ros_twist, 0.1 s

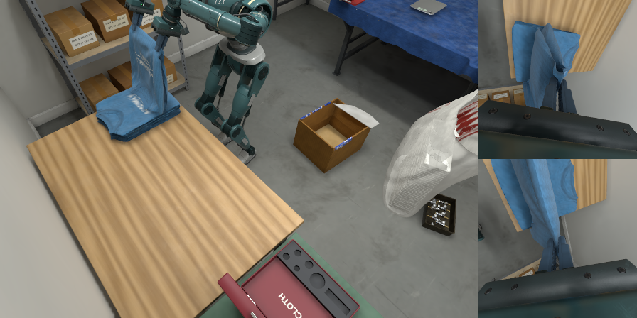R 472 -109 1156, 49 -1 -87, 87 -3 49, 7. L 482 96 1156, 48 -18 -86, 87 -2 49, 6. Base. Camera 985 1148 1871, -40 -45 -80, -74 67 0

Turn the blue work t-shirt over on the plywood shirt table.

right_twist: {linear: {x: -0.012, y: -0.003, z: 0.081}, angular: {x: 0.00, y: 0.00, z: 0.00}}
right_gripper: {position: 0.005}
left_twist: {linear: {x: -0.014, y: -0.004, z: 0.082}, angular: {x: 0.00, y: 0.00, z: 0.00}}
left_gripper: {position: 0.005}
cmd_vel: {linear: {x: 0.000, y: 0.000}, angular: {z: 0.00}}
